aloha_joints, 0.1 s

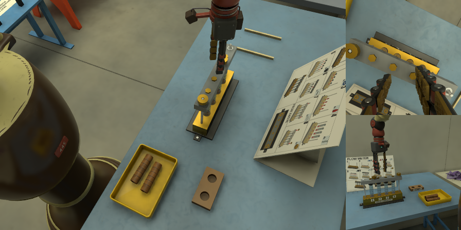R joints -33 28 38 69 0 44 15, 583 353 1058, 0 0 -100, -30 95 0, 46. Torso joints 422. Camera 648 -201 1668, -20 48 -86, 96 28 -7
[-0.569, 0.492, 0.660, 1.206, -0.005, 0.775, 0.263, 0.35, 0.422]

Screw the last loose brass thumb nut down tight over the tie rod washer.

[-0.592, 0.535, 0.635, 1.164, -0.004, 0.800, -0.211, 0.35, 0.422]
